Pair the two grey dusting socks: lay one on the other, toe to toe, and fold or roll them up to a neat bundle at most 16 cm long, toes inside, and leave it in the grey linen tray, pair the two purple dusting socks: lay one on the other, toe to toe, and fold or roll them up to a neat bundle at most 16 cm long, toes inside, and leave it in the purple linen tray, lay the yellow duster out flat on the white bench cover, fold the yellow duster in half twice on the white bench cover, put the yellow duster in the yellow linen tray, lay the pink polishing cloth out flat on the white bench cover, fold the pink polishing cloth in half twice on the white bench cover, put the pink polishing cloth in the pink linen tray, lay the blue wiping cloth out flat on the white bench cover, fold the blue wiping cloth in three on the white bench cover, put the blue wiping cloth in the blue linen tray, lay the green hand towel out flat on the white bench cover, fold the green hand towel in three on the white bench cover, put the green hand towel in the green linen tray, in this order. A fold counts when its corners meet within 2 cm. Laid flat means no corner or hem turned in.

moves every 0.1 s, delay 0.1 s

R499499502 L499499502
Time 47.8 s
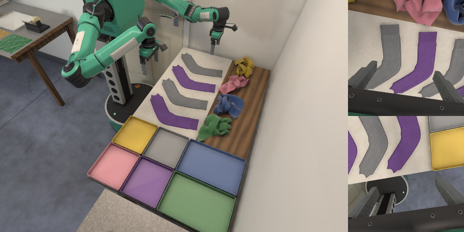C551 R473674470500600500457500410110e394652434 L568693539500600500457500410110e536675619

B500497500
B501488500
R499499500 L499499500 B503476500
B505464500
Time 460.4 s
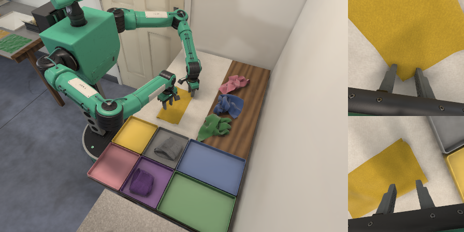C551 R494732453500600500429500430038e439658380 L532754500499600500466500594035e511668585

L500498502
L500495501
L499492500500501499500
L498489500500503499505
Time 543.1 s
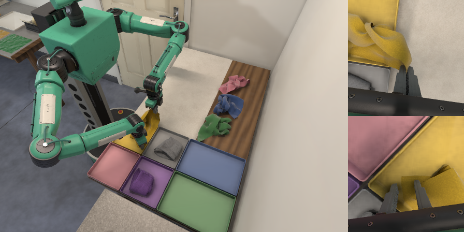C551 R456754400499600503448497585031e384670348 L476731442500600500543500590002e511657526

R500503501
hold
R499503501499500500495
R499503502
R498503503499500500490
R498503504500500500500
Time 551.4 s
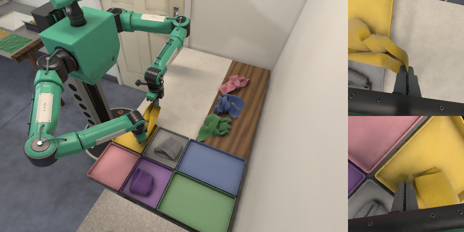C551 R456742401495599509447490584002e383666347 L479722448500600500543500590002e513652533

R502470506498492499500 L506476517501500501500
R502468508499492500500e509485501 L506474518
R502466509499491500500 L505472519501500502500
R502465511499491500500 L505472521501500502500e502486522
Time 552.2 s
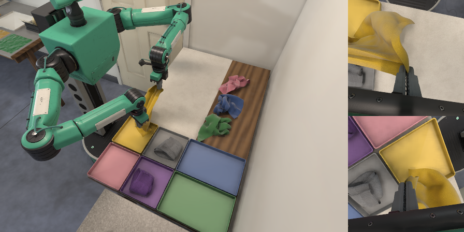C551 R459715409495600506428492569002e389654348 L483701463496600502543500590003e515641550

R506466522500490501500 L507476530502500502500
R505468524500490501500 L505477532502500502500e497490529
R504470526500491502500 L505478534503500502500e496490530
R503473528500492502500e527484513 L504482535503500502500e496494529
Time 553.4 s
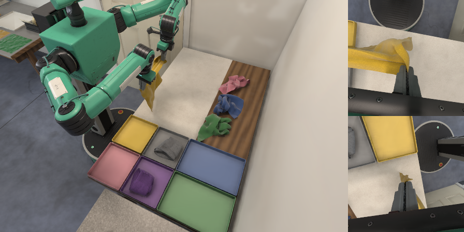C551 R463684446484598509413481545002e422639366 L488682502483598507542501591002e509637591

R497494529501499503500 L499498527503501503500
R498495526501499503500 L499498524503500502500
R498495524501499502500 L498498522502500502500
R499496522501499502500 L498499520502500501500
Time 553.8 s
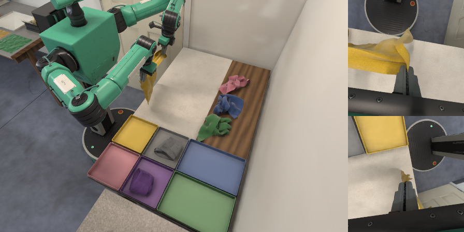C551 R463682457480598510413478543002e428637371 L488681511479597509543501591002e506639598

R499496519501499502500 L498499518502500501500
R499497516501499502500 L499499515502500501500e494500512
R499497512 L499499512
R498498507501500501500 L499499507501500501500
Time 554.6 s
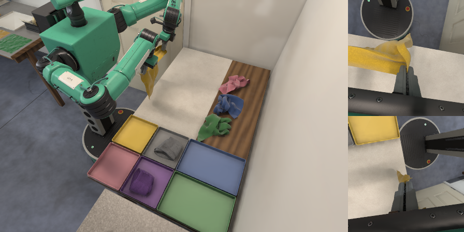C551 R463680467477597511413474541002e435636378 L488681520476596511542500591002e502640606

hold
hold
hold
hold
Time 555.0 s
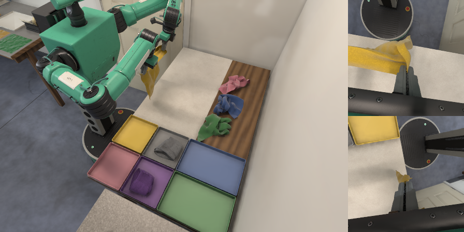C551 R463681467477597511413474541002e435637378 L488681520476596511542500591002e502640606

hold
hold
hold
hold
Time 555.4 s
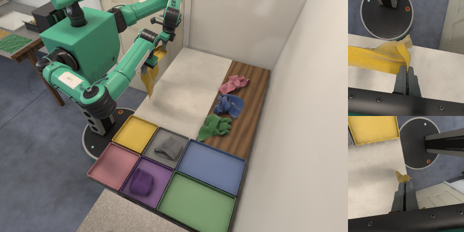C551 R463681467477597511413474541002e435637378 L488681520476596511542500591002e502640606

hold
hold
hold
hold
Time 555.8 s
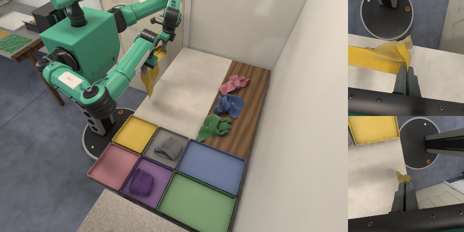C551 R463681467477597511413474541002e435637378 L488681520476596511542500591002e502640606

hold
hold
hold
R492501502501500501500 L492500504501501502500
R485502506502500503500 L485501507502501503500
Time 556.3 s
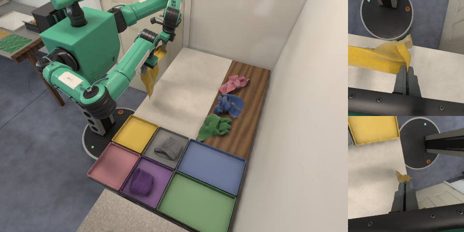C551 R463681467477597511413474541002e435637378 L488681520476596511542500591002e502640606

R481503508502500505500 L481502509503500504500
R480503508502500505500e501504500 L481503510503500505500
R480504508502500505500e501504500 L480505510503500506500
R481505508503500505500e501507499 L481506509503500506500
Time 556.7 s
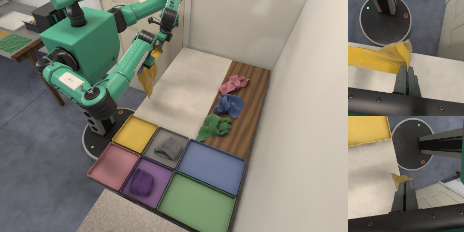C551 R456682470471595514414468541002e435638378 L481682524471595514543500590002e501641608

R481508507503499506500 L481508508503500505500
R482511506502500505500 L483511507503500505500
R485515506502500504500 L487516506
R487519505 L490520505501500502500
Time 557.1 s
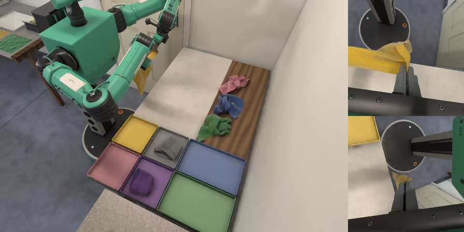C551 R449685474465592517417461539002e436641378 L474685527464592517543500590002e501643610

R490523503 L493523503
R493525501500500501500 L495525501501500501500e501509500
R497527499500500502500 L499527499501500501500e502509498
R500529498 L502528498
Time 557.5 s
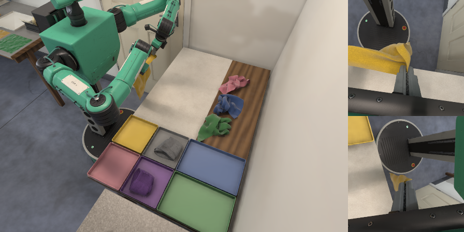C551 R446694476462591518418458539002e437648377 L471695528461590518542500591002e501648611

R505528497 L506528497
R508528496500500499500e500513499 L509527496500501499500
R512526493500500498500 L513525494499500498500
R515524491499500497500 L516522492499500497500
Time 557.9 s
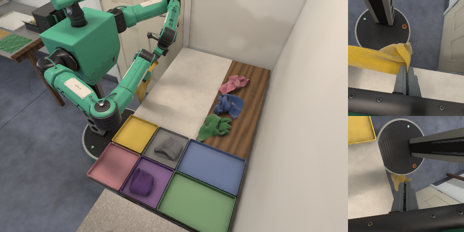C551 R448706475461590519419457539002e437655377 L474707527461590519543500590002e502652609

R518522489498500497500 L519521491499500496500
R520520488498500497500 L521519490499500496500
R521519488499500497500 L522518489499500497500
R522518488499500497500 L523518489499500497500
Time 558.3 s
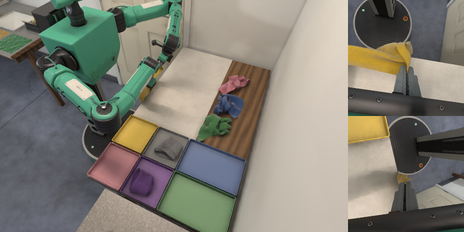C551 R456717470465592517417461540002e437659377 L483717523465592517542500591002e504656606

R523517488498500496500 L524518489499500496500
R525517488498500496500 L524517489498500495500
R525516487498500496500 L524516489498500496500e505503490
R524515486498500496500 L524515488498501496500
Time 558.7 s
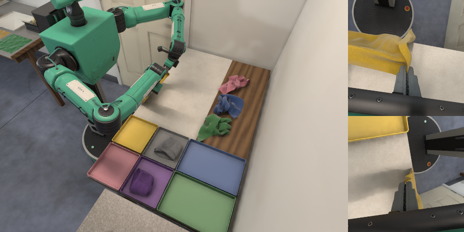C551 R465723467469594516415465540002e437661378 L492723519469594515542500591002e505659603

R524514486498499496500 L525515487499501496500
R524515486498499496500 L526515488499500496500
R524514486498500496500 L526513488499500496500
R524513486498500496500 L526512488498500495500
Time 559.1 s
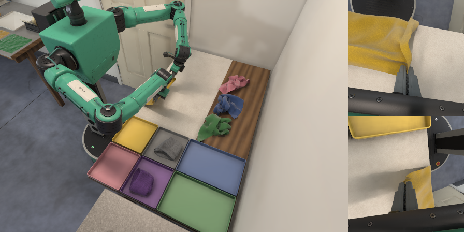C551 R477730461474596513413471540002e438663379 L504730514473595513543500590002e508661597

R524512486498500496500 L525511488498500495500
R524512486498500496500 L525511488498500495500e505502487
R523512486497500495500 L525511488498500495500
R523511487497500495500 L524510488498500494500
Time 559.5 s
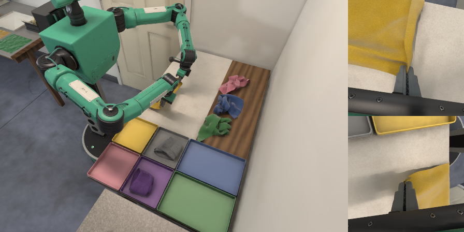C551 R486735456478597511412475541002e439665380 L513735509478597510543500590002e509662593

R523510487497500495500 L523510489498500494500
R523509486497500495500 L523510489498500494500
R523509486497500494500 L523509489498500495500
R523508487498500494500 L523508489498500495500
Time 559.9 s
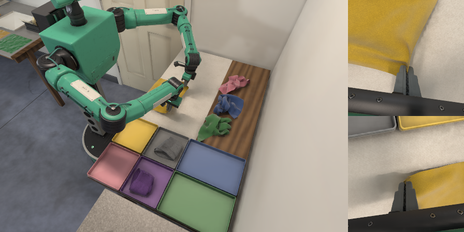C551 R496739451484598508411482542002e440666382 L523739504485599507543500590002e511664589

R522507488498500495500 L523508490498500495500
R522506488497500495500 L523507490499500494500e504501487
R521505488496500494500e505499506 L522506491499500495500e504500487
R521505488496500492500e504497505 L520505491499500496500
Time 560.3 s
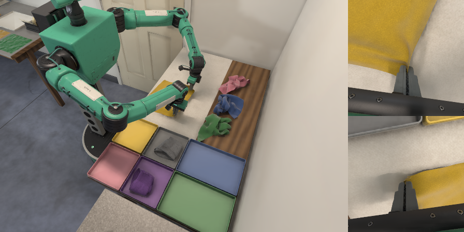C551 R506743447491599505410490542002e442667384 L533743500491600504543500590002e512665584

R520504489496500490500 L518504491499500496500
R519506489495500489500 L518504491499500496500
R518505489494500489500 L517504491499500497500
R518504490495500490500 L517503492499500497500
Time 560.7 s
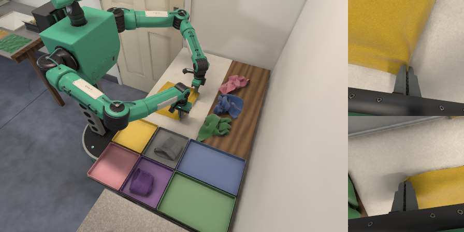C551 R515745443503600499410503543002e443666386 L541745496496600502543500590002e513666580

R517503490495500490500 L515503493499500497500
R514502491496500491500 L513502494
R508500494497500494500 L508501496500500498500
hold
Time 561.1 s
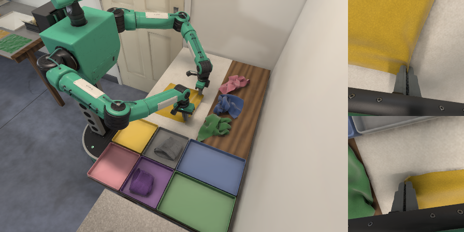C551 R522747440517598493411518542002e444666386 L547747493499600501543500590002e514667576

hold
R499499499 L499499501
R499499498500500499514 L499499501500500500515
R500500498500500499508 L500499501500500500507
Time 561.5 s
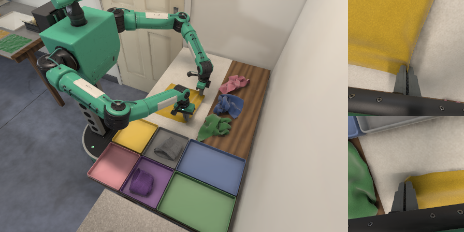C551 R523747439519598492411520542002e444666386 L548747492500600500543500590002e514667575

R500500498500500500506 L500499501
R501499499 L501499502500500500509
R501499499500500500512 L501499502500500500519
R501499498 L501499502
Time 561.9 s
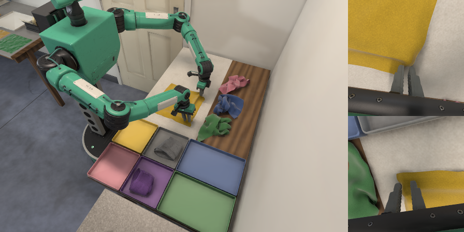C551 R523747438519598492411521542018e444666386 L549747493500600500543500590018e514668576

R501499498500500500509 L501498503500500500509
R501498498 L501498503
R501498498500500500509 L501498503500500499509
R502499498 L500499503
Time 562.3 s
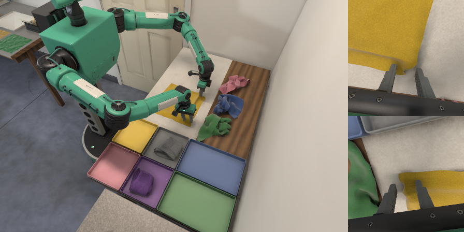C551 R524747438519598492411520542036e444666387 L550747494500600500543500590036e514667577

R502499498500500499504 L500499502500500500504
L500498502
R500497499 L500497501
R500495499 L500495501
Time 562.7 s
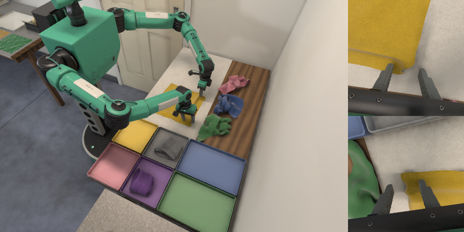C551 R525747437519598492412521542049e444666387 L550747495500600500543500590049e513667577

R499493499 L499494500500499500500
R498493499500500501500 L498493500500496500500
R498493500501500502503 L498492501500493500503
R499492500501500502500 L499490501500490499500
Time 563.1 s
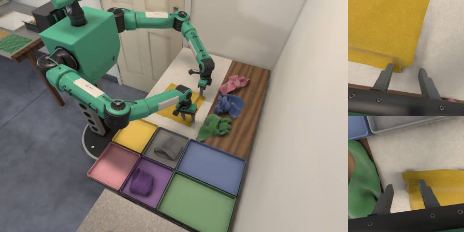C551 R525745437519598492411521542049e444665387 L550745495500600500541500591049e513667578

R499490501501500503495 L499490500500487499497
R498489501502500504500 L498489500500484500500
R498489502502500504500 L498490500501482500500e501495497
R498490502502500504500 L498490500501482500500e501494498
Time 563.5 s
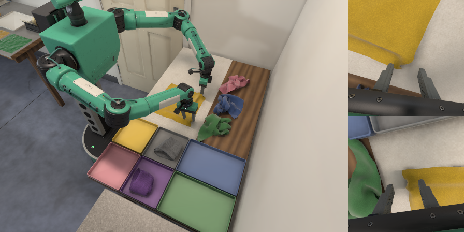C551 R525741437514599494410515542047e444663387 L550741496500600500520500598048e513665579

R498489503502500504500 L497490499500482500500e501496498
R497489503502500504500 L496489500500481500500
R496489504502500503503 L496489500500482500503
R495492504502500503500 L496490500500483500500
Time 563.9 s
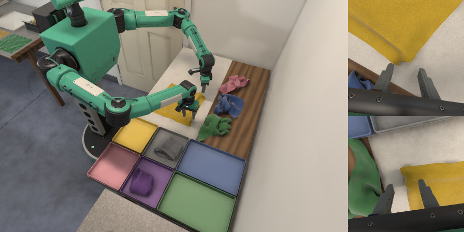C551 R525737438509600497410509542047e445662388 L550738496500600500497500600048e513663580

R496492504501500503495 L496491499500484500495
R496492504501500504500 L496492499500485500500
R496493504501500503500 L496493499500486500493
R496494503502500502500 L496493499500488500500
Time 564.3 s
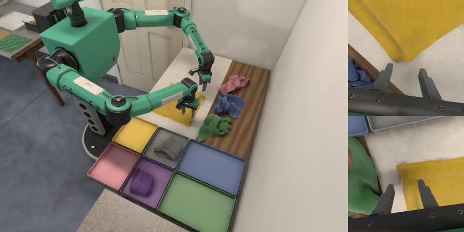C551 R524734440504600498409504542046e446661389 L549734496500600500473500596051e513662580

R496495504502500502500 L495494498500489500500
R497496502 L496495498500492500500
R498497501500500501503 L498497499
hold
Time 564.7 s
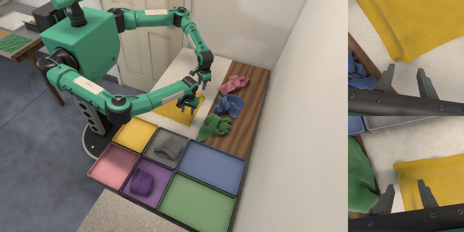C551 R523733442501600501409501542046e446661389 L547732495500600500458500591044e513662581

R499499500500500500496
hold
hold
hold
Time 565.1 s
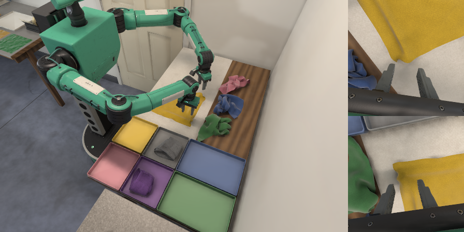C551 R523732442500600500409500542044e446661390 L547732495500600500458500591044e513662581

hold
R498499499 L498499499
R498499498 L498499498
hold
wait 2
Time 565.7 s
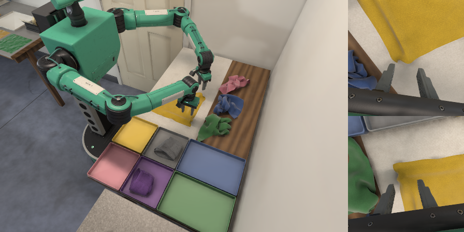C551 R522733441500600500409500542044e446661389 L547732495500600500458500591044e513662580

R499502500500504500500 L498501499500498500500e501498496
R500504500500508500500 L498503498500495500503
R500505500500510500500 L498505497500494500500
R500505501500511500500 L498507498500493500496
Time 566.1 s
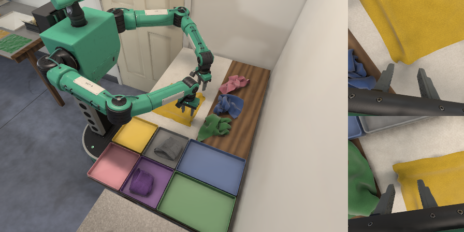C551 R523734441500600500413500549044e446662390 L547733494500600500454500589047e514661580

R499507501500512500500 L498507497500492500500
R500508501500513500500 L498507497500491500500
R500509500500515500500 L498508496500490500500
R501509500500517500500 L497508495501489500500
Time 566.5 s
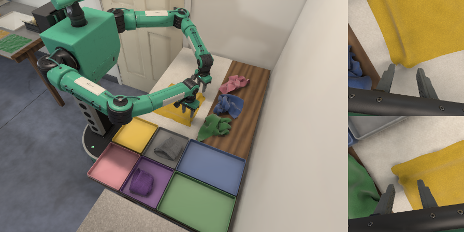C551 R523738442500600500425500566044e447664391 L547737493499600500442500582042e514664578

R501509500500518499500 L497509495501488500500
R501510501500518499500 L498510495500487500497
R500511501500519500500 L498510496500487500507
R500511501500520500503 L497510496500487499500
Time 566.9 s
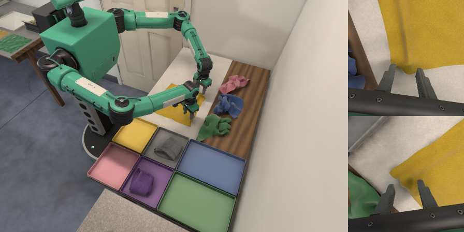C551 R524742442500600500445500584044e448667392 L546742491499600500428499570039e514666576

R501511500500520500500 L497510496500487499500
R501511500500519500496 L497510496500487500500
R501510501500519500500e503505507 L498510495500488500500e501504491
R501510501500518499500 L498511496500488500500
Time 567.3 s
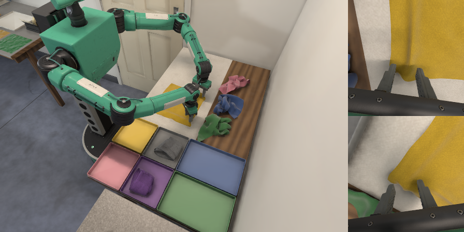C551 R525747443500600500468500595043e448669394 L546746490499600500418499557039e514668575

R500510501500517499500 L498510497500488500500
R499511500500515500500 L498509498500490500500
R499509499500510500500 L499508497500494500500
R499507499500504500503 L499507497
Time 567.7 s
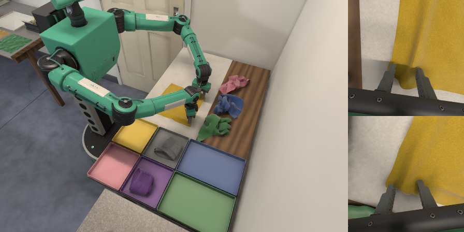C551 R525751443500600500491500600043e449671395 L545751488499600500410499543039e514670573

R499507500 L499506497
R499506501500499500496 L498505498
R499505500 L498505499
R499504500500500499503 L499505500500500499495
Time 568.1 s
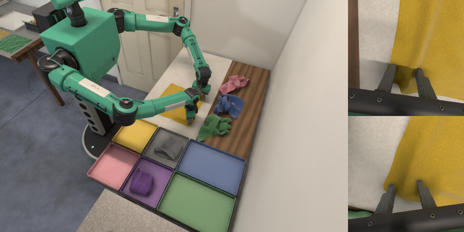C551 R526755443500600500492500600041e449673396 L545754487499600500410499543039e514672571

R499503499 L499503500
R499503498500500500504 L497501501500500500493
R499503497
R499503496500500500503 L497501501500500501496
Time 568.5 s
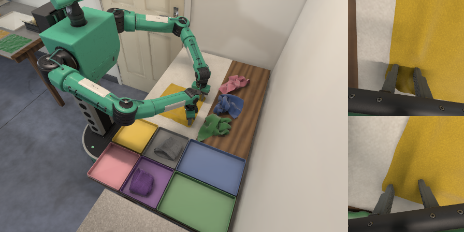C551 R526755443501600500492500600047e449673396 L545755488500600500410500543029e514673571

L496501501
R499503496
hold
L498501500
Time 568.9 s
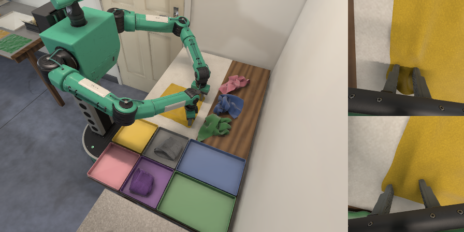C551 R526755443501600500492500600050e449673396 L544755488499600500410500543026e514673572

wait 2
R498503496500500500503 L497501501501500500496
R498503496500500500506 L496501501501500500490
R499503496 L496501501
R499503496500500500503 L496501501500500501497
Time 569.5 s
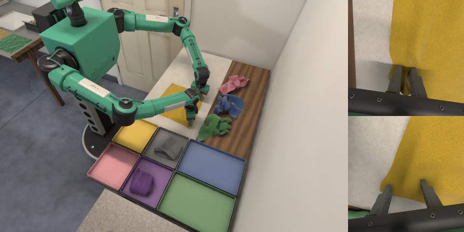C551 R526755442501600500492500600055e449673396 L544755488500600500410500543016e514673572

L496501501
R498502496 L496501501500500501497
R498501496 L496501501
R498499497500500500497 L496502501501500501497
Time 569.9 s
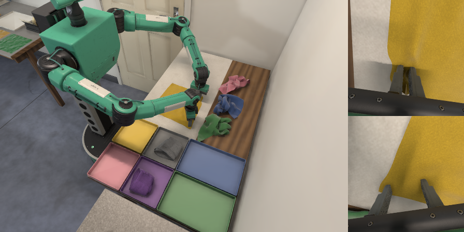C551 R526755441501600500492500600057e448673395 L543755488499600500410499543011e514673573

R498497498 L495502502
R498495499 L495502502501500501497
R499492500 L495502502
R499492500500499500497 L495502501
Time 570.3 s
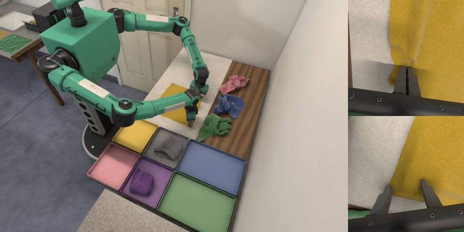C551 R526754441501600500492500600054e448672395 L542755489499600500410499543002e514673573

R498491500500493500500
R498491500500487500500 L497501501
R499490500500484500500
R499490499500483500500 L497500501
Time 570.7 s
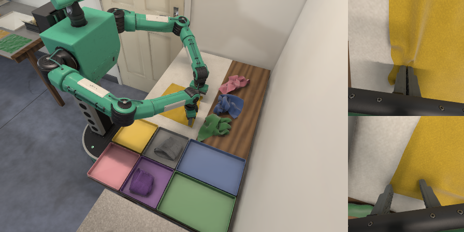C551 R525750441501600500480500598051e448670394 L542755489499600501410499543002e514673573

R498489499500482500500 L498499501
R497490500500480500503 L499498501
R497490501500480500500 L500496501500500500500
R496490501500480500496 L501493501
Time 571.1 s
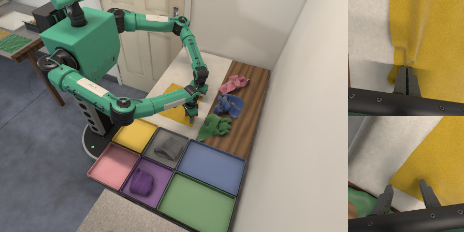C551 R525746441501600500454500589054e448668393 L542754489498600501410498543002e513672574

R496489500500481500500 L500491501
R496490499500482500497 L500491501
R496491499500482500500 L500492501
R496492500500482500500 L501492501500500499500
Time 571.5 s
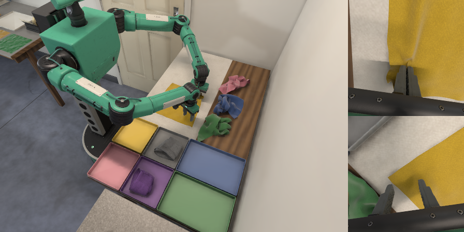C551 R524743441501600500434500575048e447666392 L542752490498600501410498543002e514671574

R496493500500484500500 L501492500
R496493499500486500500 L500493500e501495498
R496493499500487500503 L500493500
R497494500500488500496 L500494501
